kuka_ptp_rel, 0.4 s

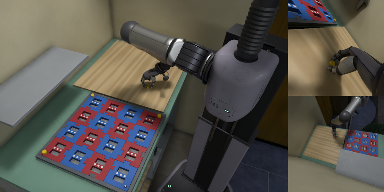R joints 130 83 -84 116 -51 83 28, -64 -445 845, 7 -2 -100, 47 -88 5, 18, tips 13 24 105, 20 55 105, 6 54 105, -8 34 55. Torso joints 839. Base. Camera 662 146 1655, -55 -47 -69, -65 76 0

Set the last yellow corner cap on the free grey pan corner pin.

PTP_REL {A1 0.00, A2 -0.01, A3 0.02, A4 -0.04, A5 0.00, A6 -0.05, A7 0.03}
GRIP(9.9)
SET_thumb({thumb_x 0.3, thumb_y 3.6, thumb_z -1.3})
SET_index({index_x -0.9, index_y -2.3, index_z -0.9})
SET_middle({middle_x 0.0, middle_y -1.0, middle_z -0.4})
SET_ring({ring_x -0.4, ring_y 0.0, ring_z -1.7})
